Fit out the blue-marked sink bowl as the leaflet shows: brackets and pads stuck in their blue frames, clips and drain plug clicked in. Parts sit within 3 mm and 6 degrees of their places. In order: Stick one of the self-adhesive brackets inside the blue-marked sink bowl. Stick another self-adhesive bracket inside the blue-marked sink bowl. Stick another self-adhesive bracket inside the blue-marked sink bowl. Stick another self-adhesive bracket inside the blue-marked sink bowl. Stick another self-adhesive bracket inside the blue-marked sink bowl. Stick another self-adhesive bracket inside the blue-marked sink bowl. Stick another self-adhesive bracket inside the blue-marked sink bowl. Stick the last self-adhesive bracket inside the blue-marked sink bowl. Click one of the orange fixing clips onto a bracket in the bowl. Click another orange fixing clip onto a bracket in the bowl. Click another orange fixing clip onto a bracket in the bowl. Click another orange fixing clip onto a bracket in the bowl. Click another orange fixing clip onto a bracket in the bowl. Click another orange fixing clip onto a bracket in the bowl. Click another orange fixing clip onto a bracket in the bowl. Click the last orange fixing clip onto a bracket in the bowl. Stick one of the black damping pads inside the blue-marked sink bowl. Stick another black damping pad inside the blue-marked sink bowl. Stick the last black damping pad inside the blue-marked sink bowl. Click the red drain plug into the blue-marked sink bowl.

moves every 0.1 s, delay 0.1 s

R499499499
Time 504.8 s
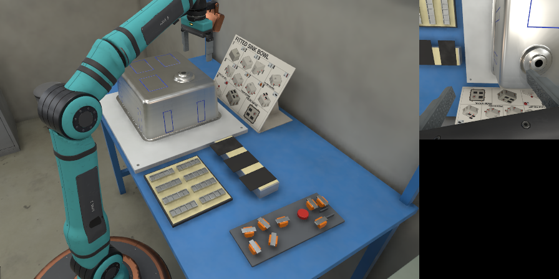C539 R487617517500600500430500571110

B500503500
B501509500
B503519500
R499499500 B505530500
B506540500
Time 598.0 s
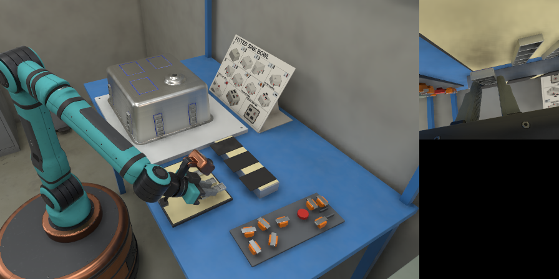C539 R502690423572556542450500586025

R499491502
R499484506500499501500
R501477518497499505500
R503476532495498509500
R505479548492498512500
R506485557491498515500
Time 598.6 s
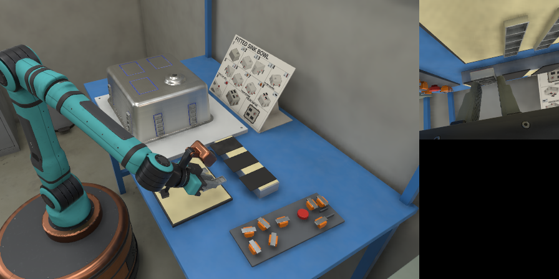C539 R503683433565564540448500585025

R506489563490498516500
R506492564490499517500
R505492565489499518500
R505492565489499518500
R505492564489500518500
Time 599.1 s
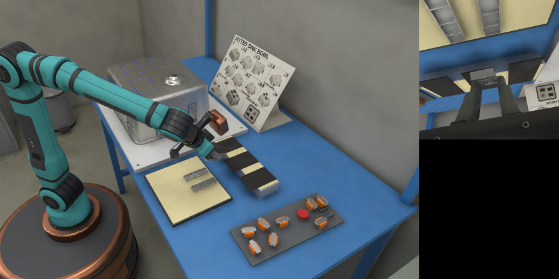C539 R506679462545585528447501585025

R506493563490500518500
R508494562490501517500
R511495562490500516500
R513498562491500515500
R513501563492500515500
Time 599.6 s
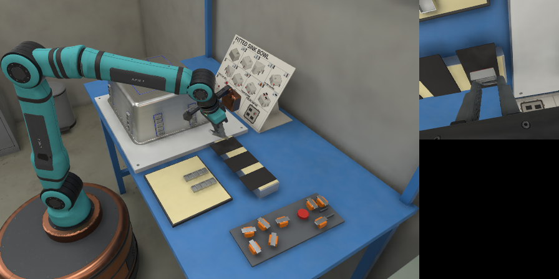C539 R510677490521597512447501585025

R511502563492501515500
R509502564492500514500
R505500565491500515500
R502499565491500516500
R496496564490501517500
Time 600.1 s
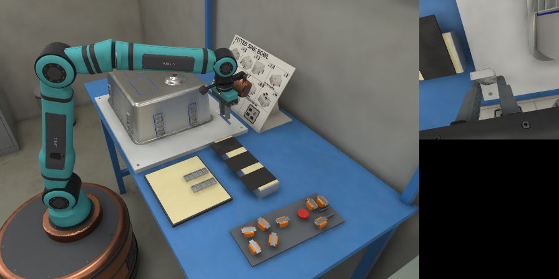C539 R514678516500600499447501585025

R489494562490501519500
R480491557489501520500
R474491552489501520500
R470494544489501519500
R468500536490501518500
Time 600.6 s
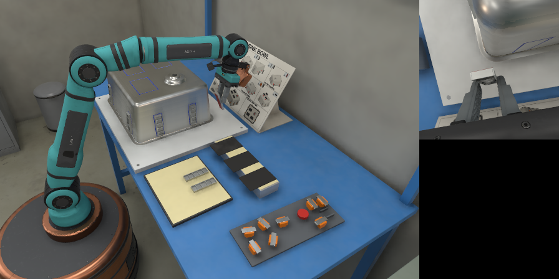C539 R508676542473595483448501586025

R470509524493501514500
R474517514495501510500
R482518505
R489514501499500503500
R495507499
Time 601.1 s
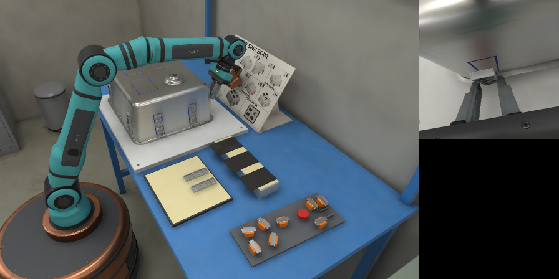C539 R497682551457586474449501586025

hold
hold
hold
R496499498500500499506
R494500496
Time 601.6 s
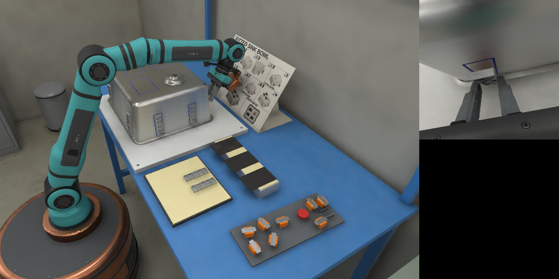C539 R496683550456586474449500586025

R493499494
R494499495
R495499497
R495499498
hold
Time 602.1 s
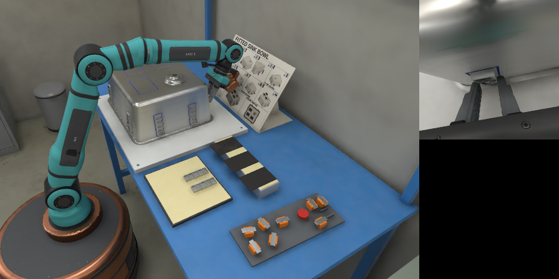C539 R495683549457587474449500586026

R495499499500500501506
hold
hold
hold
hold
R497499500500500500515
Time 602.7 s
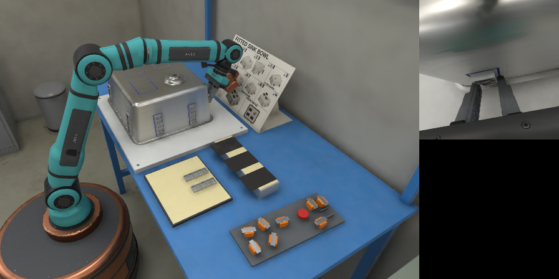C539 R494683548457586474449500586025

R497499500500500500511
hold
hold
R500498500
R502498501
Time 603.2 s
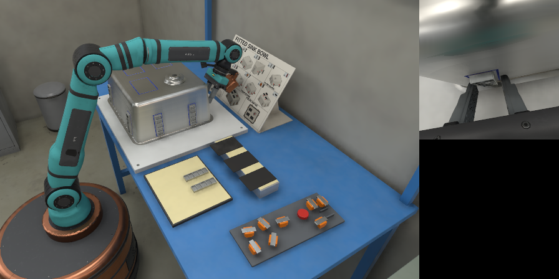C539 R494683548456586474449500586036

R504496503
R506495504
R507493504
R506492503
R504493502
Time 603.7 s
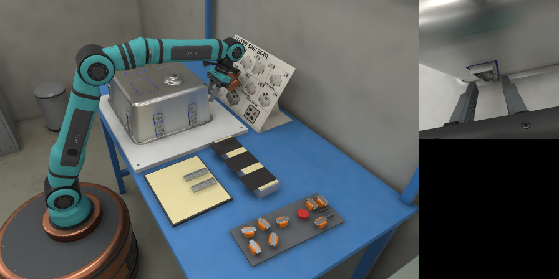C539 R497682550456586474449500586036

hold
hold
hold
R501492500500502499505
R504486499501504498500
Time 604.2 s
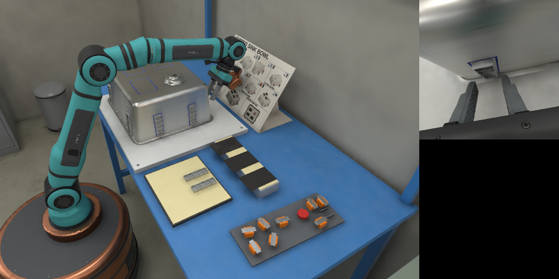C539 R498680550457586475450500587041

R509487495502509497500
R512495491503513495500
R515504486503518494500
R515510483502520493500
R513513480502522493500
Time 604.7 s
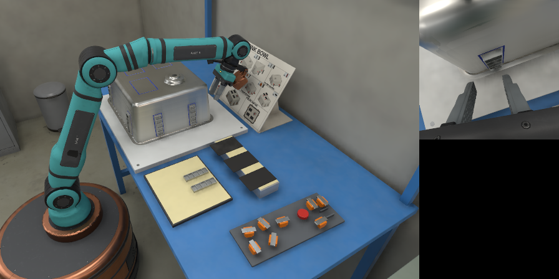C539 R504680545459590488472500596041

R510514478501522494500
R507512476501522494500
R504510474500522496500
R500507472500522497500
R496504471500523498500
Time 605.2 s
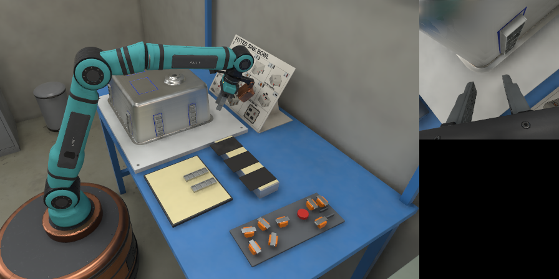C539 R507685534463593502506500600041

R492500470500523499500
R490498470500523500500
R488495469500522501500
R486494468501522501500
R485491468501522502500
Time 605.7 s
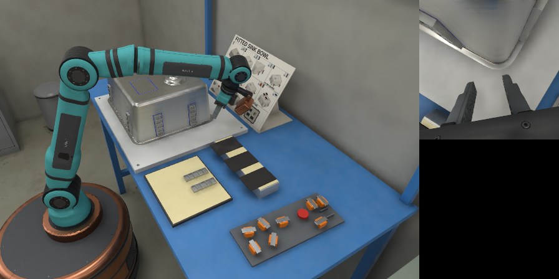C539 R503685521465593514538500593041

R485490467501523502500
R485490467502523503500
R484490466502523503500
R483490467502522503500
R483490468502522503500
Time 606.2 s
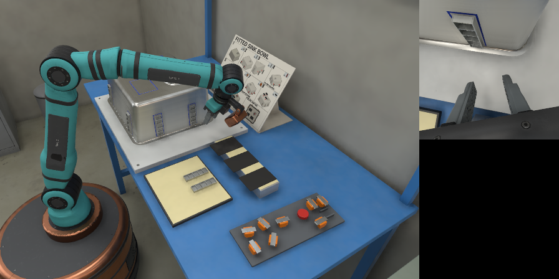C539 R496681505470590530570500571041

R483491469502522502500
R485491469502522502500
R486492470502522501500
R488494471502523501500
R489496472502523501500
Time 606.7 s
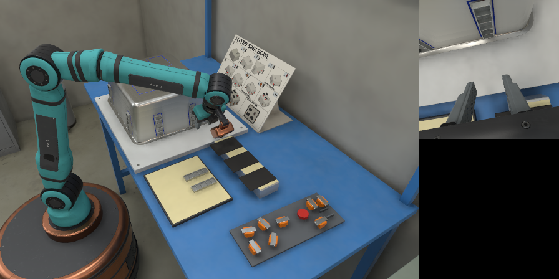C539 R491678493479589541589500546041

R491496473502523501500
R493498473501522500500
R494498474501522500500
R495500475500523500500
R496500475500523500500
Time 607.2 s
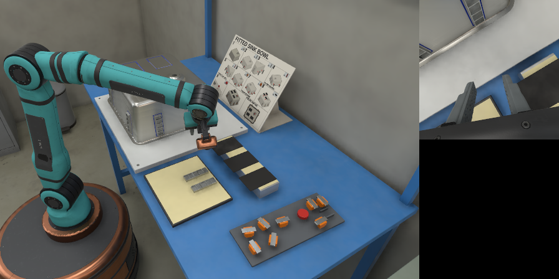C539 R488677480496587549600500508041

R497501476500523500500
R497501477501523500500
R497502478501523499500
R497503478500523499500
R497503477500522499500
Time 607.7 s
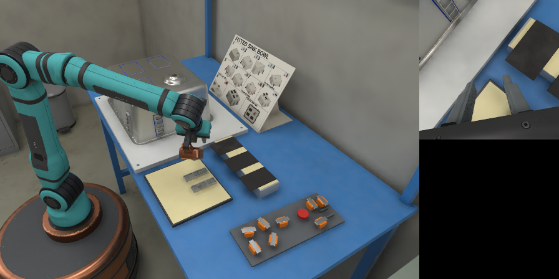C539 R487679469514587548596500472041

R498502477501522500500
R498502477501523500500
R498502478501523499500
R497501479501523498500
R496503478501523498500
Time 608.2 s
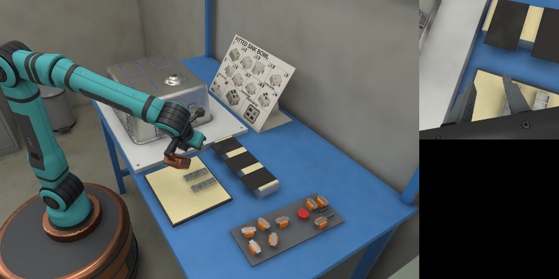C539 R487680459531585542581500441041

R497504478502523498500
R497506478502523498500
R498509480502521498500
R498514483501519498500
R500520488500515498500
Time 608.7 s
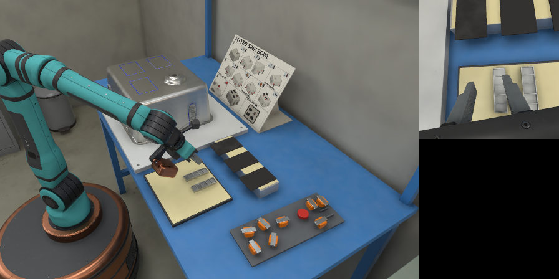C539 R486685450545583532557501418041

R501525493500512499500
R502522497
R501516499
R500507501
R499502501
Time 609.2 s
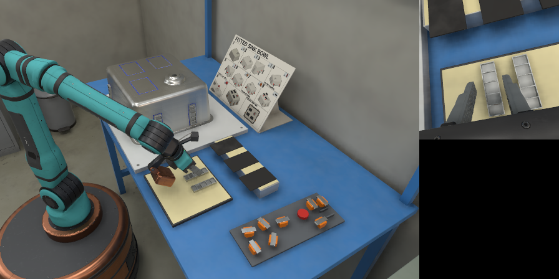C539 R487693449548583528550500414041

hold
hold
R498501499
R498505498500501499500
R498508498
R498508499
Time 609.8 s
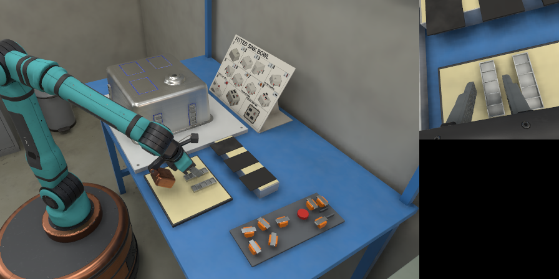C539 R487695449549583528550500413041

R499506499
R499504499
R499502500
hold
hold
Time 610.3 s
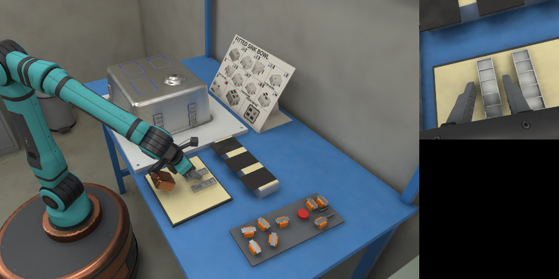C539 R487697449549583528550500413041

hold
R499498500500500500460
hold
hold
hold
R499497500
